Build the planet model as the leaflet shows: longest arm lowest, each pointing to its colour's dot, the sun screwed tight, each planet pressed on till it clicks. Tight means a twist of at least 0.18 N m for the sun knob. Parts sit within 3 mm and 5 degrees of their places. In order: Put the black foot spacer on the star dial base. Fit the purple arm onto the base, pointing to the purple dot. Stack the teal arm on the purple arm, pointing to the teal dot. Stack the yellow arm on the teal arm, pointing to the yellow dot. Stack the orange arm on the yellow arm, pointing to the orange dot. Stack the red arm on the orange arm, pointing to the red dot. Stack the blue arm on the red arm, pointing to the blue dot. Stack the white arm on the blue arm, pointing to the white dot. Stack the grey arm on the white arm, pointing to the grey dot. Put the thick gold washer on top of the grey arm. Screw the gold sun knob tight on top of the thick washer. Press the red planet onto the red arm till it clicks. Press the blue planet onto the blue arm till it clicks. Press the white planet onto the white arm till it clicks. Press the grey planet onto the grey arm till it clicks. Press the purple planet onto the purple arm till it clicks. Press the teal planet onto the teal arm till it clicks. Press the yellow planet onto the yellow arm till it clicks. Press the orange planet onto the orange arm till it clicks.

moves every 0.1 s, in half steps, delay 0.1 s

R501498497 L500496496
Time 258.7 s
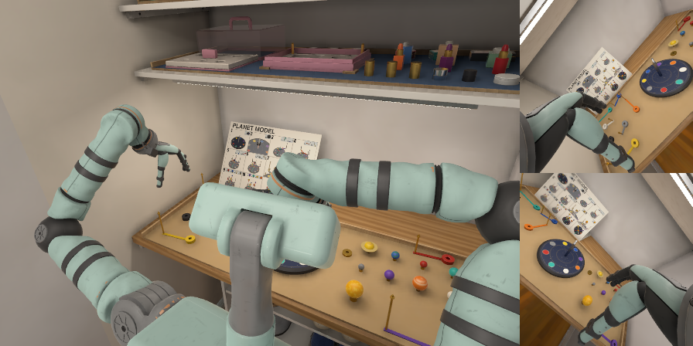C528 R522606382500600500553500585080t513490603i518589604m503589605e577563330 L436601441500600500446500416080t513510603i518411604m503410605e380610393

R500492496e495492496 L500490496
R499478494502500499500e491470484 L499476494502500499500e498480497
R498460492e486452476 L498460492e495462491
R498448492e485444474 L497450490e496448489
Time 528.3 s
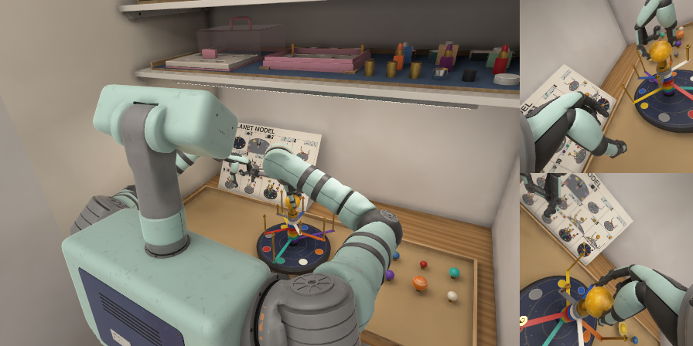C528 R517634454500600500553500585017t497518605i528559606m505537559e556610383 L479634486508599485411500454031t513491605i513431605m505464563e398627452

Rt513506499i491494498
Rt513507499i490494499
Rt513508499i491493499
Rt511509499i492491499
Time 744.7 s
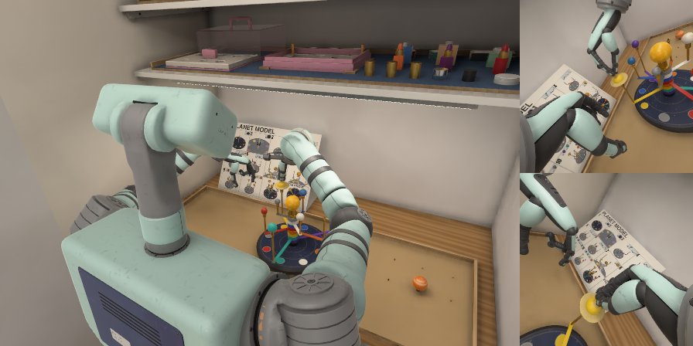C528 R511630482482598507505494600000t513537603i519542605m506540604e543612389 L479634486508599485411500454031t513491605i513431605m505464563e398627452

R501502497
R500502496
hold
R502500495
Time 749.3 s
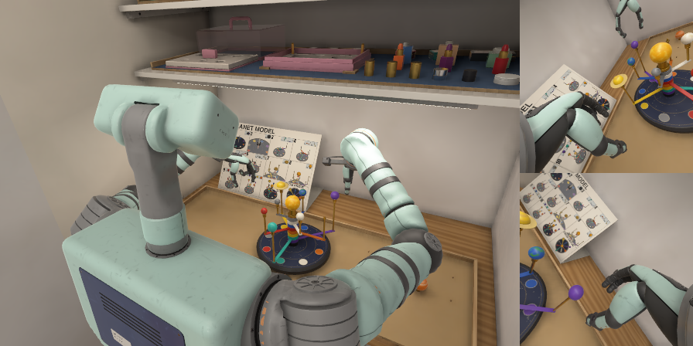C528 R559628460496600502525499597048t513509605i520570605m505570605e570613369 L479634486508599485411500454031t513491605i513431605m505464563e398627452

hold
hold
R498496497
hold
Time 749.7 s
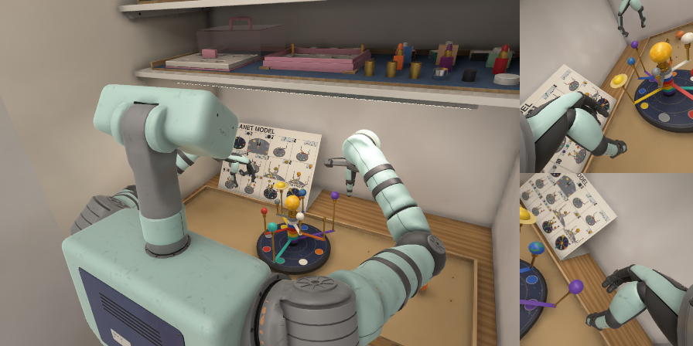C528 R560628459496600501527500596048t513509605i520570605m505570605e571613369 L479634486508599485411500454031t513491605i513431605m505464563e398627452

R502502492
R514518481501498502500e501530486
R534538463501496506500e503558469
R553556443502498508500e505578447
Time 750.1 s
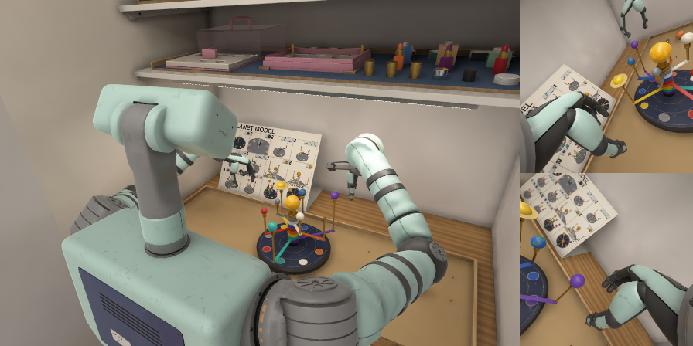C528 R562631456495600502525500597048t513509605i520570605m505570605e572616367 L479634486508599485411500454031t513491605i513431605m505464563e398627452

R572568421503502505500e501592428
R588576398503506501500e496598411
R597578379501508497500e490594400
R597574366497512495500e484582397
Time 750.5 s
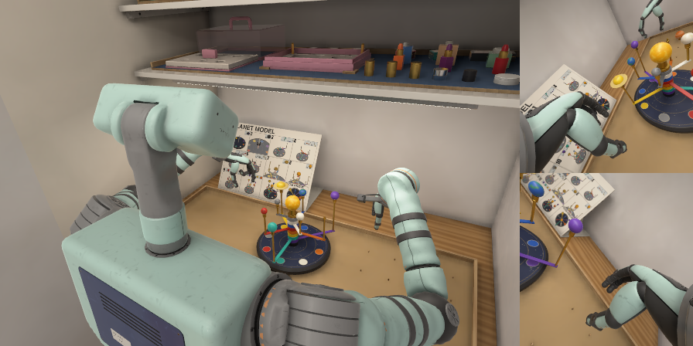C528 R579647437492600504528498596048t513509605i520570605m505570605e572636351 L479634486508599485411500454031t513491605i513431605m505464563e398627452

R588566366495514491500e478566403
R570550383494514490500e477546419
R548532414492510491500e485526444
R524514452494506494500e493512474
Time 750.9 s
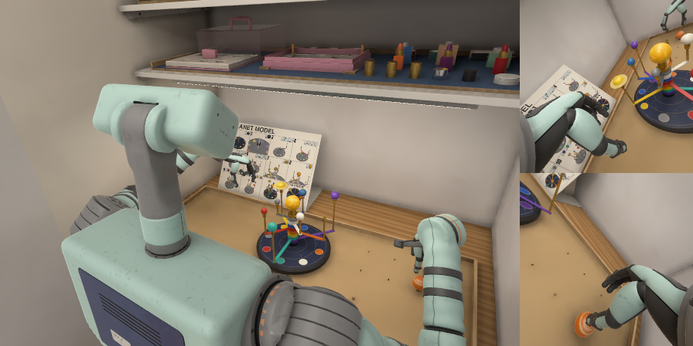C528 R597660410498600503537498593048t513509605i520570605m505570605e568651329 L479634485508599485411500454031t513491605i513431605m505464563e398627452

R507504484
R499498498
hold
hold
